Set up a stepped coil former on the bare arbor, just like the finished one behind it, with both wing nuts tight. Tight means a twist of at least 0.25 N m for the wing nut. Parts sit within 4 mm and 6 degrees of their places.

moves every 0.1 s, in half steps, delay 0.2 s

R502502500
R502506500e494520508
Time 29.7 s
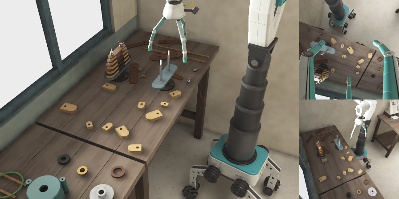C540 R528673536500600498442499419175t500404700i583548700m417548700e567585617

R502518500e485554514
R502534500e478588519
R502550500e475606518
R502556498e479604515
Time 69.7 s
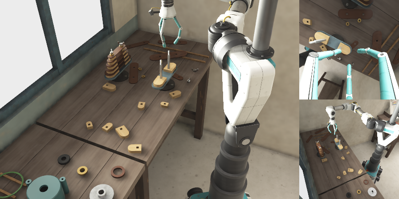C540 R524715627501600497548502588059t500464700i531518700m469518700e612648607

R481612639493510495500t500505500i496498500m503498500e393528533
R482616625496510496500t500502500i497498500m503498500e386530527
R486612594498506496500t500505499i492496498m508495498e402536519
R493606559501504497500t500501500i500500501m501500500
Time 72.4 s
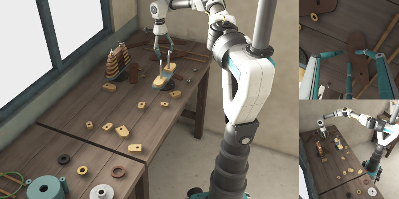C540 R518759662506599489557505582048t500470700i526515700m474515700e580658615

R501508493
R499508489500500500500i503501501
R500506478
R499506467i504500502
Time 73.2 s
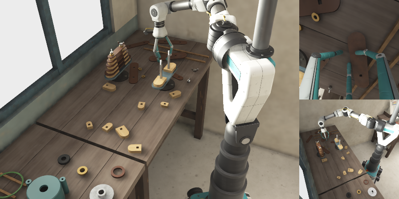C540 R517761659505599490557505582047t500470700i525516699m474515700e582658615

R500504469
R500506478
hold
R503506492i503499501
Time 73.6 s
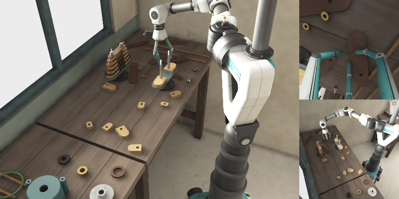C540 R517761651506599490557505582048t500470700i526515700m474515700e586658615

hold
hold
R502498495i502498501
R502486495
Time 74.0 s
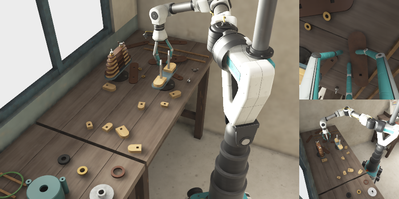C540 R517761650505599490557505582049t500470700i527516700m474515700e587657615

R502460495499504498500
R502440495499512498500i499499500
R507444496503532496500i498500499
R509464500504552496500i497501499e508494498
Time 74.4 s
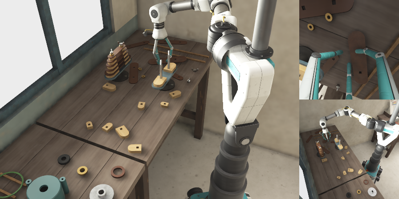C540 R517757650506599490558505581049t500470700i529514701m474515700e587657615

R513484505508572494500e510498497
R514494506510584493500t500498500i501502500m498501500e508500498
R517498507510590493500t500492500i507504500m493504500e506496499
R517500507508594494500t500487500i511506500m489506500e506496499
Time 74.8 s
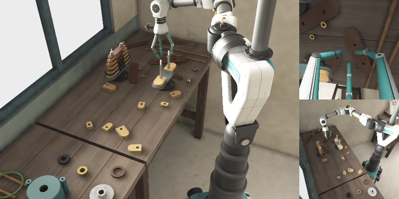C540 R519751651506599491582500558048t500470700i526515700m474515700e591654614

R517502507509594496500t500484500i514508500m486508500e506496499
R514502506509594496500t500484500i514508500m486508500e506496499
R514502506509594496500t500490500e508498498
R515500508507596496500e510500497
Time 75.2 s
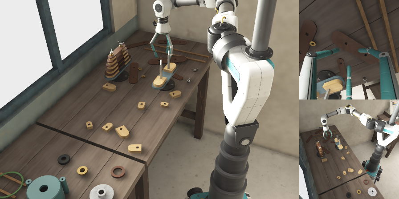C540 R522751654505600494600495503080t500453700i540523700m460523700e594653613

R517500507508596498500
R516500505508594498500
R516500505506594499500
R514502506506592499500e504496498
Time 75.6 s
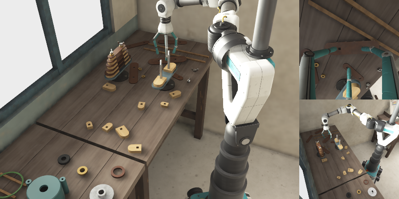C540 R525751656504600496584495446095t500446700i546527700m453527700e597652613

R514502506504586500500e504500498
R511500504504574500500e504502498
R508500503503552501500
R506500499503530501500
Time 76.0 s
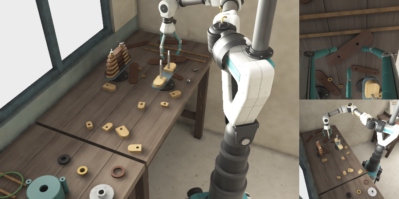C540 R528751658502600498543497410095t500446700i546527700m453527700e600650612

hold
R502500499500504500500
hold
hold
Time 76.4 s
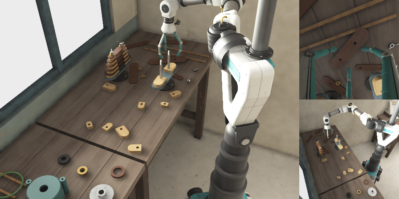C540 R529751658502600499526499403095t500446700i546527700m453527700e601649611

hold
R504512496500508500500
R511524495500516500500
R517544494500524500500
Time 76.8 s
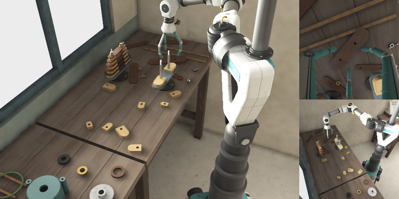C540 R529751658502600499525498403095t500446700i546527700m453527700e601649611

R520556495500526500500
R515556495502520499500e491524504
R508544494
R502524495501504502500
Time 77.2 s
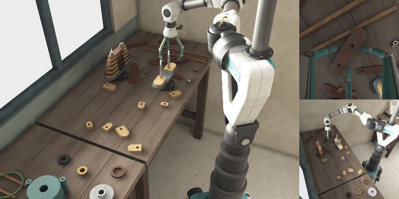C540 R532759657502600498511498401095t500446700i546527700m453527700e601650611

hold
hold
Rt500502500i498499500m502499500
Rt500508500i493496500m507496500
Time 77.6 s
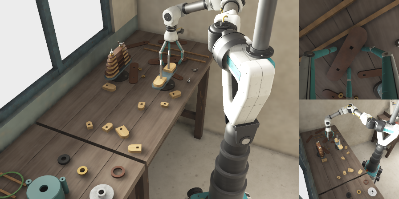C540 R532763657501600499508498400095t500446700i547527700m453527700e601653612

Rt500512500i490494500m510494500
Rt500501500i498499500m502499500
Rt500505499i493496499m507496499
Ri493496499m507496499
Rt500507499i493496499m507495499
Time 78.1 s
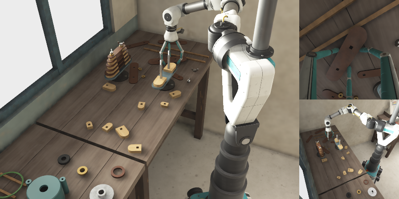C540 R532763657501600499508498400079t500454700i540523700m460523700e601653612

Rt500508499i495495499m505495499
Ri496495500
R501494497m504495500
R501484497i497495500m503494500
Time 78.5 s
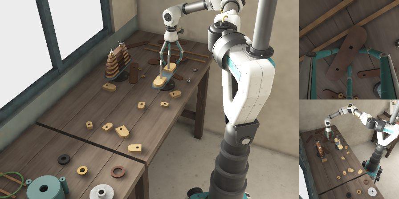C540 R532763657501600499508498400073t500455699i536522699m465522699e601653612

R500474496
R500466496
R500458496i495496499m505496499
R501456497
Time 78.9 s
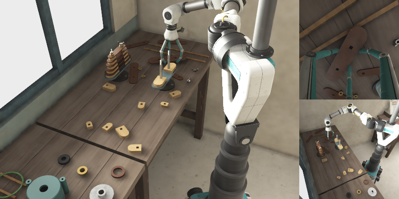C540 R532760657501600499508499400073t500455699i536522699m464522700e602652611

R501468497
Rt500508499i495494499m504496499
Rt500505500i495496500m504497500
Ri497498500m502498500
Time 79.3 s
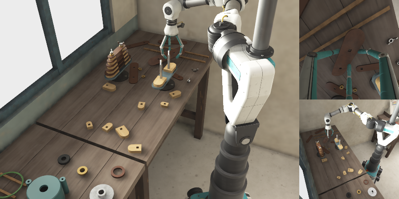C540 R533753657501600499508499400062t500461698i532520699m469518699e604649611

hold
Ri499500500
Rt500501501m499501501
hold
Ri500499500
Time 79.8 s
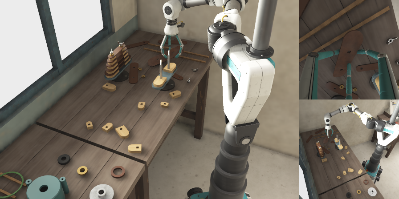C540 R533753657501600499508498400056t500464699i529519699m472516698e604649611

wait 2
R498504496i501499500
R498512496m499500500
R499520498
R501524497
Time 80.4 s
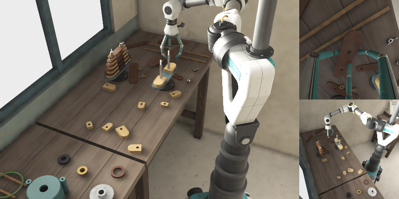C540 R533753657501600499508498400057t500464700i530519699m471517699e604649611

R501524497e485516505
R498524496t500498500i501500500m498502500e485518505
R498520496t500494500i505502500m495504500e487516504
R500516496t500498500i502500500m498502500e487512504
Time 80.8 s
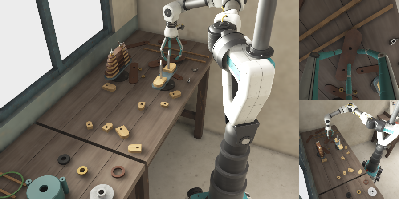C540 R533757657501600498508498400058t500465700i531519699m470517699e603650611

Rt500495500i505502500m495503500e489510505
Rt500490500i508505500m491505500
Rt500485500i513507500m487507500
Rt500487500i512507500m488506500
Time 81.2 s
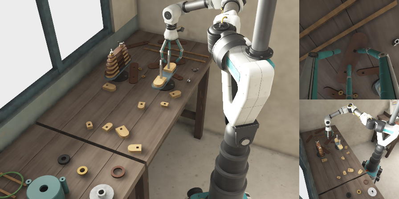C540 R533760657501600498508498400066t500461700i534520699m466520699e602651611

Ri507504500m493504500
hold
hold
hold
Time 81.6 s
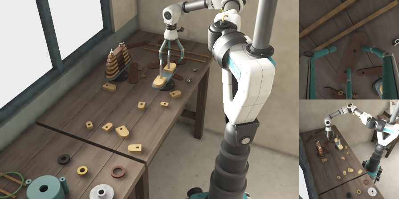C540 R532760657501600498508498400099t500444700i548528699m452528699e602651611

R501496497
R501488497
R499480498
R499474498
R499470498
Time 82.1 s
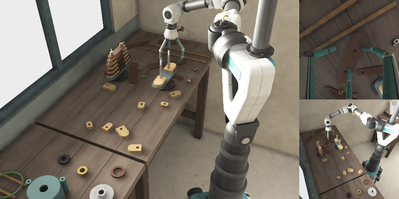C540 R533759657501600499508499400100t500443700i549528699m451528699e602651611

R501470497
R501480497
R501490497
hold
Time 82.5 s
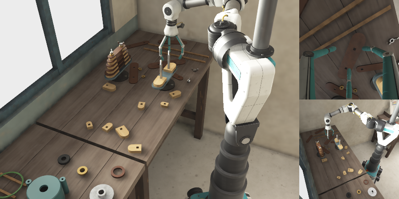C540 R532754657501600499508499400100t500443700i549528699m451528699e604649611

hold
hold
R496500491500498500500
R489502483500494500500t500502500i497499500m502499500
R476510469500486500500t500505500i495497500m504497500
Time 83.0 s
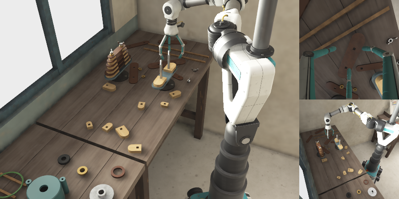C540 R532753657501600499508498400100t500443700i549528699m451528699e604649611

R468520458502478499500
R468538458499478498500t500502500i497498500m503498500
R477550467500484500500t500507499i491495499m509495499
R488546481500492500500t500501500i500500501m501500500
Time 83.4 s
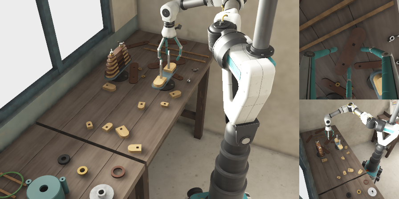C540 R528755652501600499518499402090t500448700i544525699m455526699e602648611

R496532488i502501500
R499516494e488514504
Ri502501500e496516502
hold
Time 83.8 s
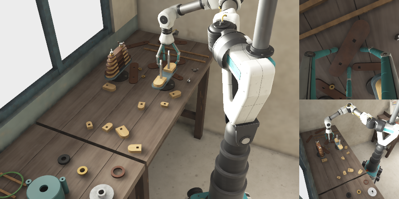C540 R526762649502600499523499403087t500449700i543525699m457525699e599650612

Rt500503500i497499500m502499500
Rt500508500i492495500m508496500
Rt500512500i490494500m510494500
Rt500506500i490494500m510494500
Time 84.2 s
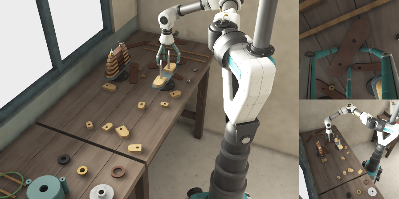C540 R526763649502600499523499403085t500451700i542525699m458525699e599651612

Rt500502499i498498499m502498499
Rt500506499i495496499m505496499
hold
Rt500509499i494495499m507495499
Ri494495499
hold
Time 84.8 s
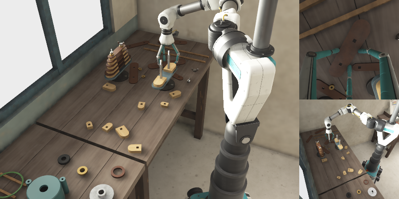C540 R526763649502600499523499403070t500456699i534521699m466521699e599651612

R502502499
R502502499
R502500499
R501498497
R499496498
R499494498
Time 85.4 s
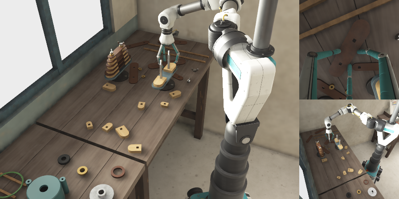C540 R526762649502600499523499403061t500461699i530519699m470520699e599651612

R499492498
R501486497
R501482497
R503476496
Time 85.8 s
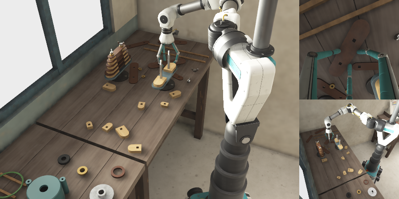C540 R526761649502600499523499403060t500460699i530519698m471519698e599651612

R501472497
R501472497
R502476499
R501484497
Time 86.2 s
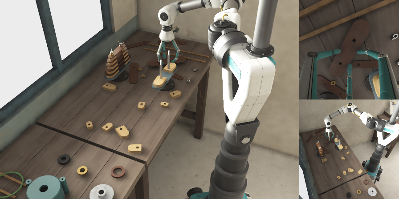C540 R526757649502600499523499403060t500460699i530519698m471519698e601649612

hold
hold
hold
R503500501500498500500
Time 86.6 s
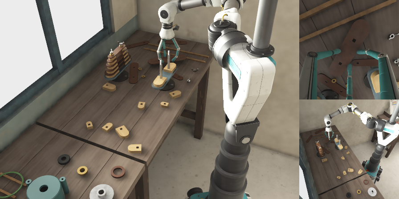C540 R526754649502600499523499403060t500460699i530519698m471519698e602648611

R505500506
R512500519500494500500
R520500532500490500500
R528500548500486500500
R534500559500482500500e492516502
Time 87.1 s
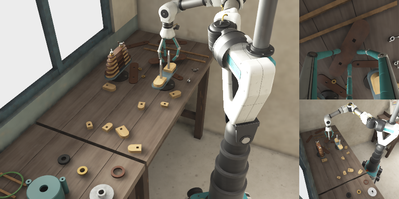C540 R527754651502600499525498403060t500460699i530519698m471519698e602648611

R535500567502480499500e488520504
R536500569502480499500e487526504
R535500565502480499500e481520507
R534502559500482500500
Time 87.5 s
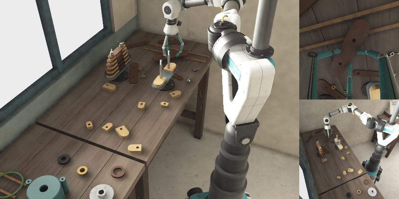C540 R533754662502600499536498407060t500460699i530519698m471519698e602650611

R528506547502484499500
R521510534503488501500
R512512521
R508514507
